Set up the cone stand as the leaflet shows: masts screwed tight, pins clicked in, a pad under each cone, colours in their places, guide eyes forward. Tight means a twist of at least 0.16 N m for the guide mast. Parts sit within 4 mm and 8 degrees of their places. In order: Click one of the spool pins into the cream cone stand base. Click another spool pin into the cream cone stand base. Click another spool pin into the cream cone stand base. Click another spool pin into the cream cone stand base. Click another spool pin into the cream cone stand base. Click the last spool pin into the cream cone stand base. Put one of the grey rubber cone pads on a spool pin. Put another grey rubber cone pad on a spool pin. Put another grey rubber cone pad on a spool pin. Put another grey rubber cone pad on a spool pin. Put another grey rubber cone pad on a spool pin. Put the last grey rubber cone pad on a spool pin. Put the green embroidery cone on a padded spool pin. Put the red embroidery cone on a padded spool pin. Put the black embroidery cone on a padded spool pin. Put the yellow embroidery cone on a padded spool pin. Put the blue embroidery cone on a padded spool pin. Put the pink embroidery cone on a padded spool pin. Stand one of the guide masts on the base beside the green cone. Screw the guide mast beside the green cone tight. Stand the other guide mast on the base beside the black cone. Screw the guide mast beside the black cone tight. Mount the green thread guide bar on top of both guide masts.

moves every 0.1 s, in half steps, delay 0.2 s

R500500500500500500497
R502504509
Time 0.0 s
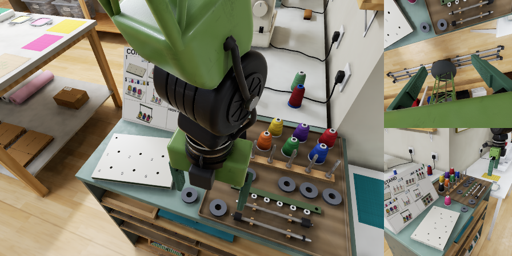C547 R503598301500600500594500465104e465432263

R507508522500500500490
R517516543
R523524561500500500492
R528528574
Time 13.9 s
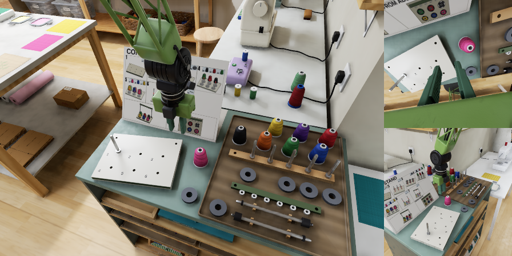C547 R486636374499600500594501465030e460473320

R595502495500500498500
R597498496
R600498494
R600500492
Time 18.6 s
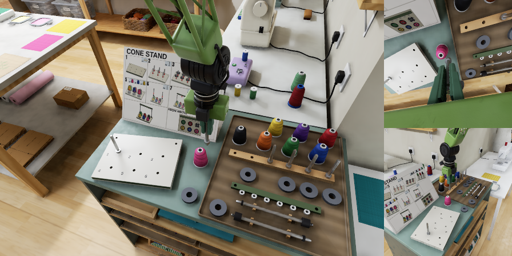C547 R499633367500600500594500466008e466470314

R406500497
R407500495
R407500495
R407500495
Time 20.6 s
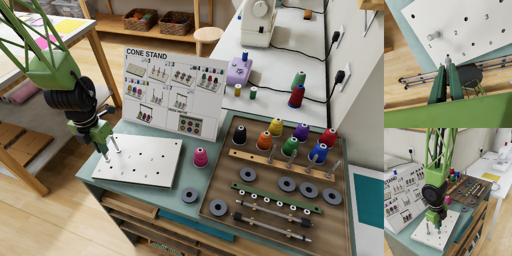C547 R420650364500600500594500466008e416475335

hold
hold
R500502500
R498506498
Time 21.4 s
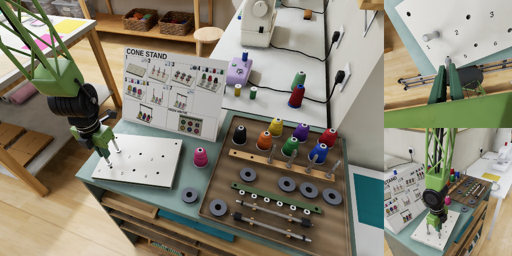C547 R420652363500600500594500466008e416477336

R500512498
R500512498
R498514500
R498514500
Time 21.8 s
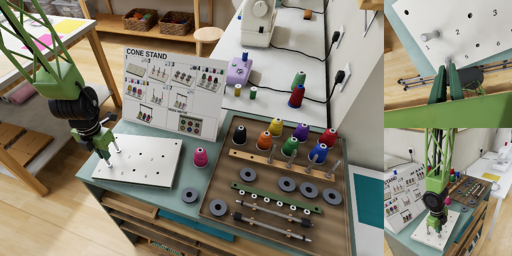C547 R420655363500600501594500466008e416479337

R498514498
R498518498
R498518498
R500500500500500500500
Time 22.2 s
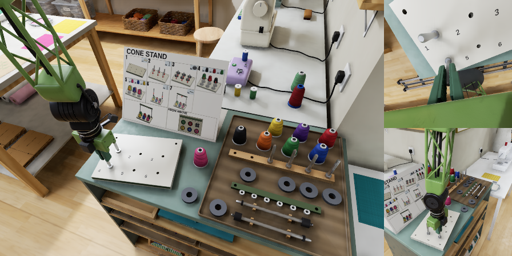C547 R420657363500600501594500465008e416480339

R498500500
hold
hold
hold
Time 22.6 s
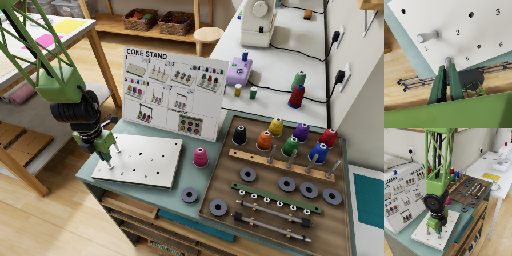C547 R420657363501600501594500466008e416480338

hold
R498498500498500502500
hold
R497496497
hold
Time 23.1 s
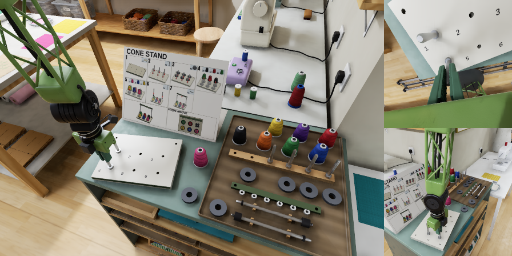C547 R420657363500600500594500465008e416480338

R498496498500500502500
hold
hold
hold
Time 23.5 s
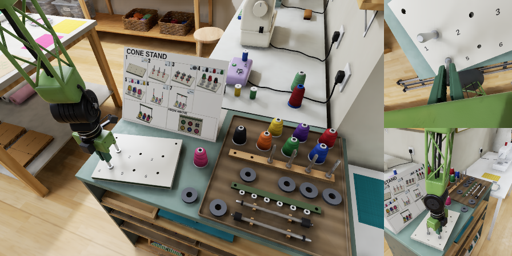C547 R420657363500600501594500466008e416480338

R496498499498500502518
R496500499
hold
R500502500500500500500
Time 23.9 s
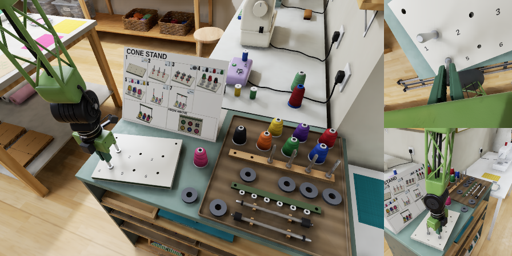C547 R419657363500600500594500466015e416480338

hold
hold
hold
hold
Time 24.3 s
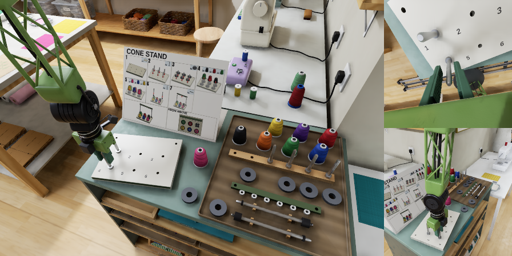C547 R419657363500600500594500465027e416481339

R500488500
R500472500500500500504
R500454498
R502442498
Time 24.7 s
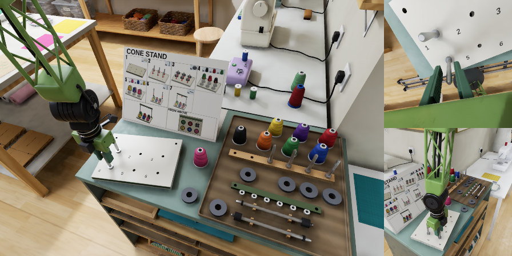C547 R419654363500600500594500465029e416478337

R508434500
R516432500
R536444502
R555464502
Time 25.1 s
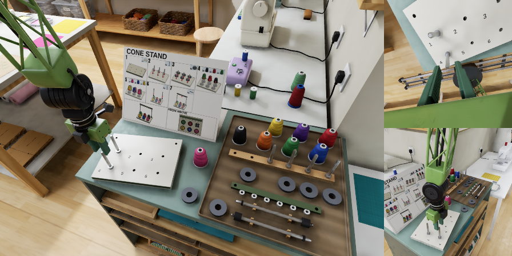C547 R422639363500600501594500466031e416467328

R575482503
R588494502
R593500499
R593500499
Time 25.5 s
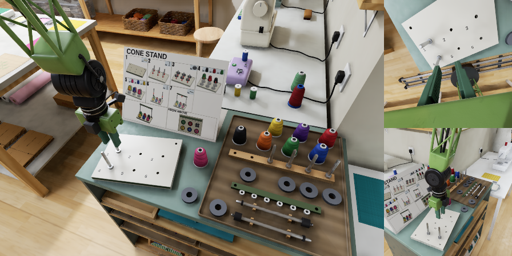C547 R436636363500600500594500466031e427464324

R593502499
R595502499
R596502501
R596500501
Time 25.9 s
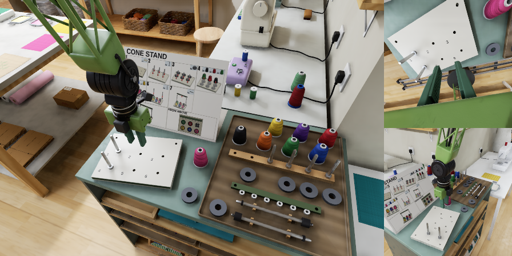C547 R456636363500600500594500466031e441465321

R594500501
R592500501
R592500502
R592500501
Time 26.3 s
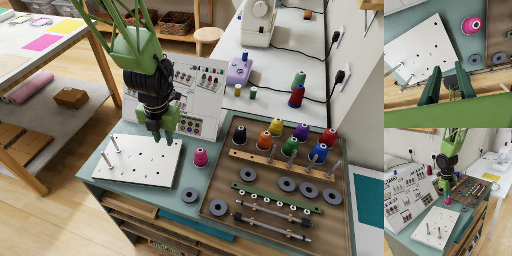C547 R476636363500600500594500466031e455468318

R594502501
R596504501
R596502503
R594500503
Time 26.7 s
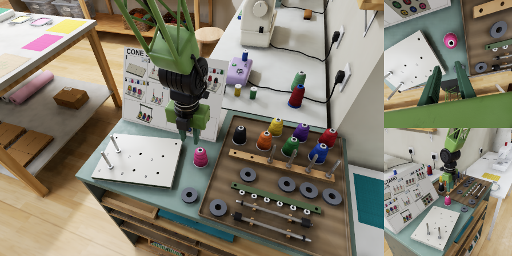C547 R496636363500600500594500466031e468472315

R594498501
R594500501
R596500503
R596498501
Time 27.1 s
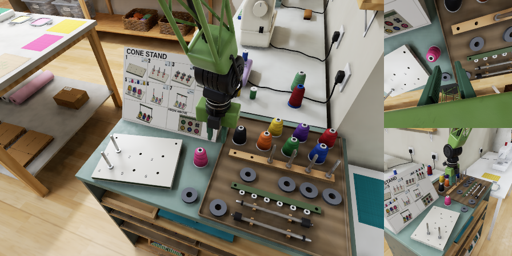C547 R519636364500600500594500465031e480476311

R596500501
R596500501
R598500502
R595502499
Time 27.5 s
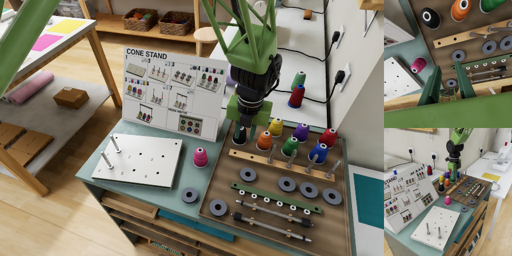C547 R537636364500600500594500465031e491482308

R582510498
R566526499500500500496
R543550502
R520568503500500498495
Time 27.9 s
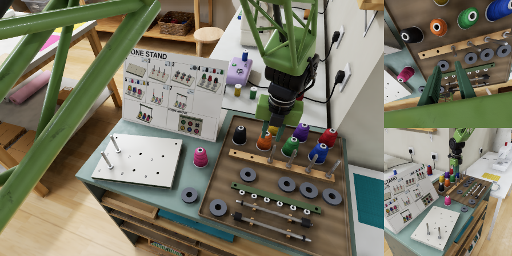C547 R555638364499600500594501465030e501491306

R508570502
R502562498
R500548498
R498534500
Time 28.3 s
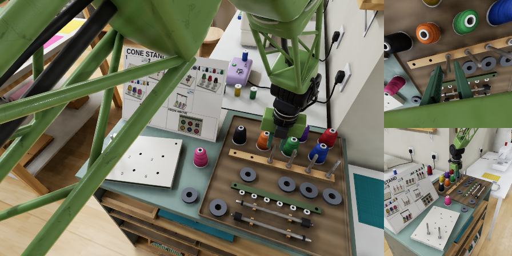C547 R558652364500600500594500466025e505501309

R500516500
R500504500500500500503
hold
R500500500500500500496
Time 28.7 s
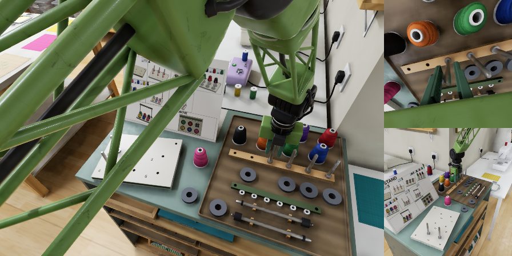C547 R558657364500600500594500465028e507504310

R500500500
hold
hold
R500500500500500500476
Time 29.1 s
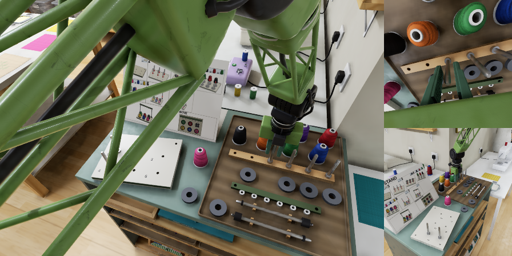C547 R557657364500600500594500465024e507504310

hold
hold
hold
hold
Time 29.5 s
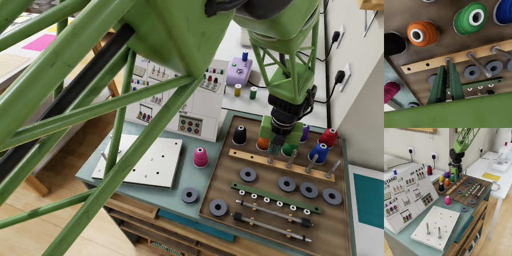C547 R557657364500600500594500466009e506504310

hold
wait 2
R500488500
R502474500
R502456500
